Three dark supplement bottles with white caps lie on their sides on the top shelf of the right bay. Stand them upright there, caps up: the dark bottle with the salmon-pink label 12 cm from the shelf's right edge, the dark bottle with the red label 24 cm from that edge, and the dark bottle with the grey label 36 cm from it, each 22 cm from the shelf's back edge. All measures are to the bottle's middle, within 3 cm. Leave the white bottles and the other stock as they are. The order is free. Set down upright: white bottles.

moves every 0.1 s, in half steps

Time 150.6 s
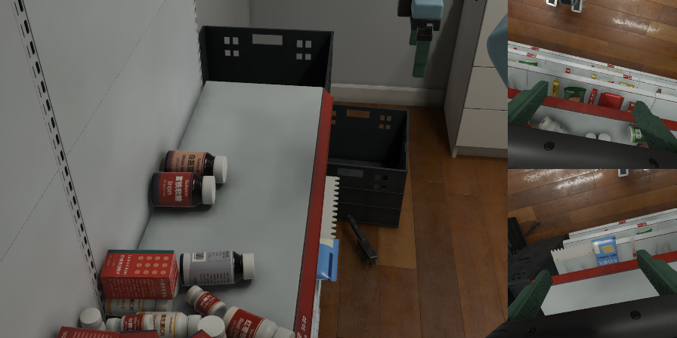C538 R572641505500600500484500401110e646608514 L544647311500600500484500401110e594598253

hold
R496508501501500504500e506500500
R487520504501500510495e513502499
R473542506502500523500e518526510
R454566510505500534496e519564526
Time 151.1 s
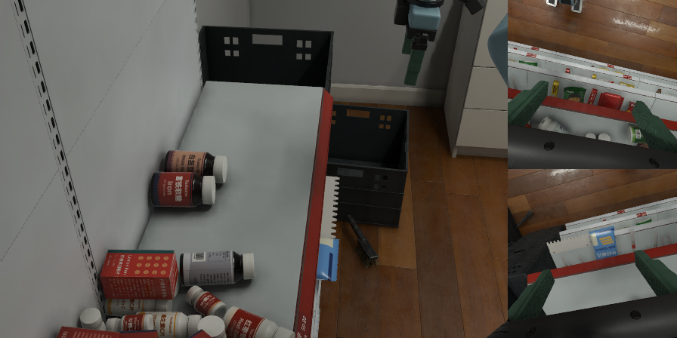C538 R568647506488599502484500401101e648610515 L544647311500600500484500401110e594597253

R435578510505498543500
R418578504506498547495
R404570498506498547500
R398564492506498544496
R400554491506500538500
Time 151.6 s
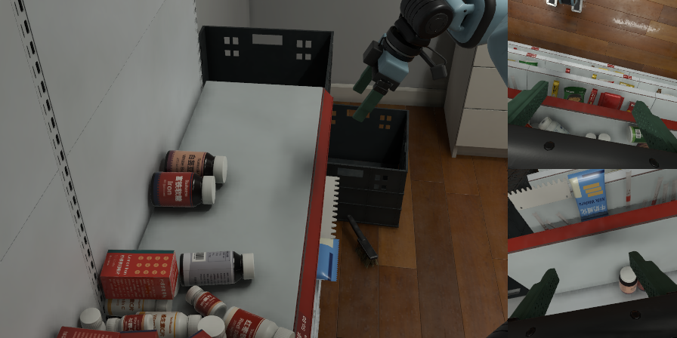C538 R545666506450587506486499401092e646630522 L544647311500600500484500401110e594598253

R405542491505500531500
R405538491505500528495e423636515
R397536488504500527500e408646499
R387530483504500524496e399626483
R389530482504500516500
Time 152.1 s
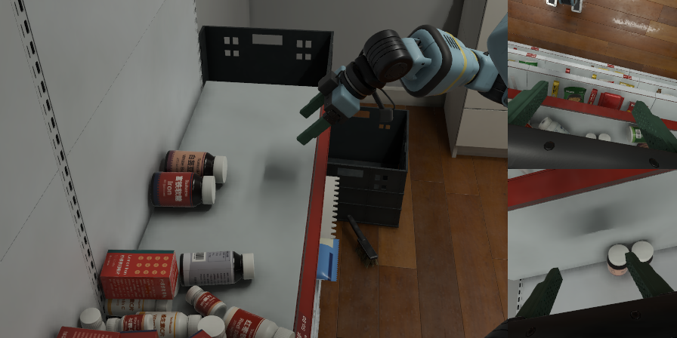C538 R517676502431572508487499401083e625663524 L544647311500600500484500401110e594598253

R392524482503500509496
R393524480
R396522481503500500497
R410516484
R428510488
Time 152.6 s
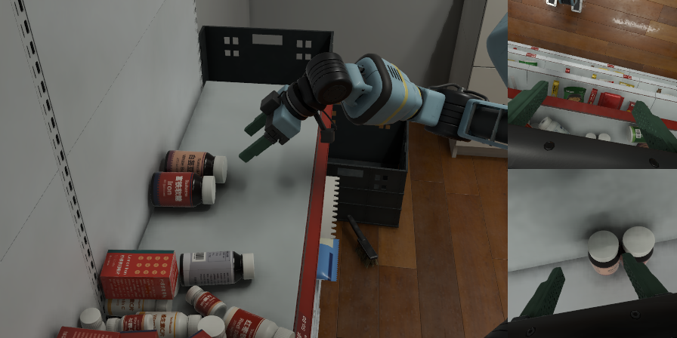C538 R491681496430571508488500401076e597677512 L544647311500600500484500401110e594597253

R452506493
R473504498
R489502503
R496502501500500500503
hold
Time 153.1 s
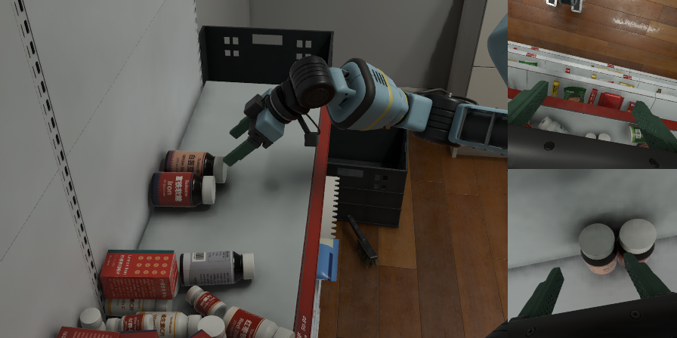C538 R485681495430571509488500401079e591677508 L544647311500600500484500401110e594597253

R501500501500500500496
hold
hold
R497502500
R486502502
R469500505
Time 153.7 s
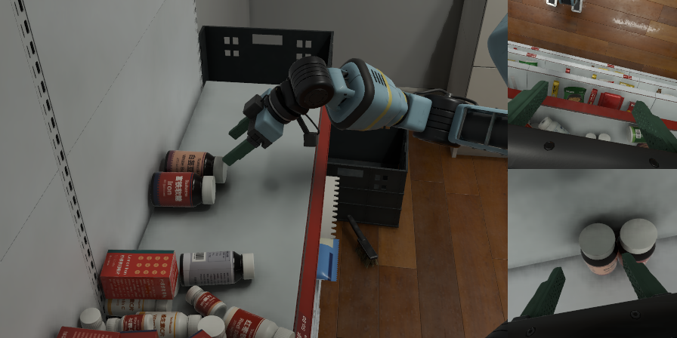C538 R484682496430571509488500401075e590677508 L544647311500600500484500401110e594598253

R449500507500502500500
R432502507
R432508510
R442512511
R462518509500502500500
